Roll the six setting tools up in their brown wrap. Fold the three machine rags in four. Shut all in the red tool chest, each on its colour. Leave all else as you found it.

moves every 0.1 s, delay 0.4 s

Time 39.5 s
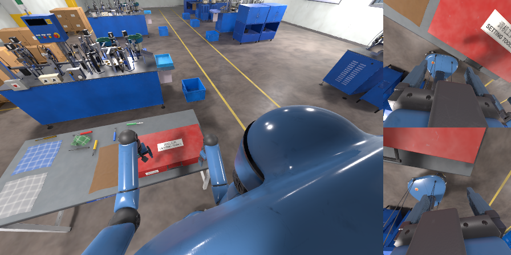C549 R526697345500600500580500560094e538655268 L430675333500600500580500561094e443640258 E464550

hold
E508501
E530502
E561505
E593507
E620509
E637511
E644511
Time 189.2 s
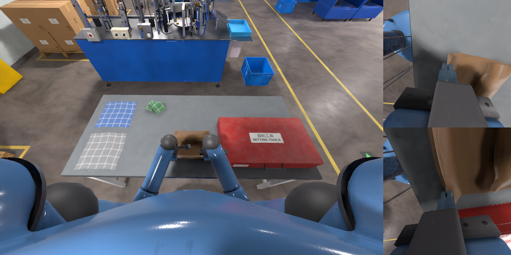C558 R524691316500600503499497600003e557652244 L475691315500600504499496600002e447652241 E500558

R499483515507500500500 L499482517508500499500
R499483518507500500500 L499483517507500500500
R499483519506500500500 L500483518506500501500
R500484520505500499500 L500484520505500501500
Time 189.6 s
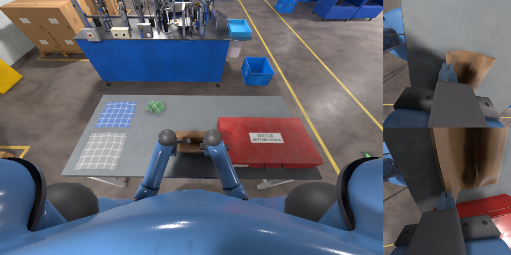C558 R524682321498599512499488599003e556652246 L475681321501599512499488599002e448652244 E500558

R500486521505500499500 L500486521505500500500
R500489521504500500500 L500488520504500500500
R500490521503500500500 L500490520503499501500
R500491522 L500493521502500500500
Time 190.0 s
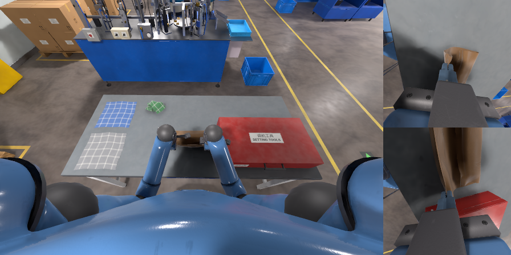C558 R523674330498598521499479598003e554652251 L475674329501598522499478598002e450652249 E500558

R501493522 L500494522
R501494522501500500500 L500494523501500500500
R501494523 L500495524
R500495523500501499500 L500496523
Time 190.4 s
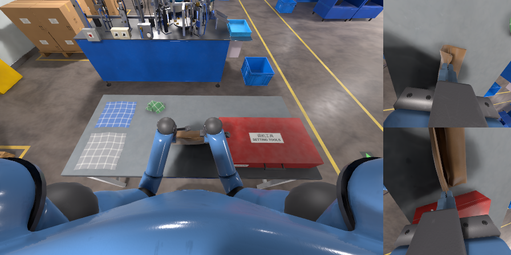C558 R523669339499597526499474597003e551651258 L475669339500596527499473596002e452651256 E500558

R499497522499501499500 L500497522499500500500
R500499522498500500500 L500499522497500500500
R500501522496500500500 L500501522496500500500
R500503521495500500500 L500504522496500500500
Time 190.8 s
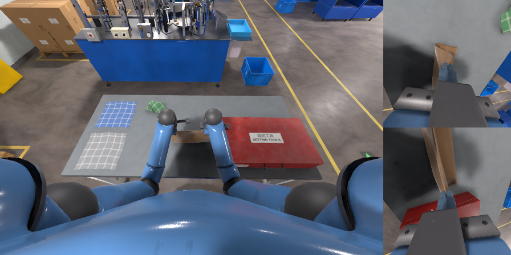C558 R524666349499596526499473596003e548649267 L475667349500596527499473596002e454649265 E500558

R500505521495500500500 L500506522495500501500
R500507521495500500500 L500507522494500501500
R501508521495500500500 L499508521494500500500
R501508520495500500500 L499509519495500500500
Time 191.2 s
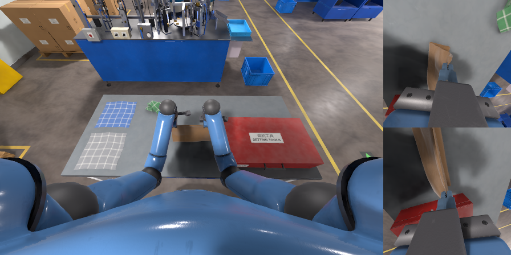C558 R523667359500598521499479598003e545646277 L474667359500597522499478597002e457646276 E500558

R500508519495500500500 L500510518496500500500
R500510518496500500500 L500511518496500500500
R500513517496500500500 L500513517496500500500
R500516516496500500500 L500515515496500500500
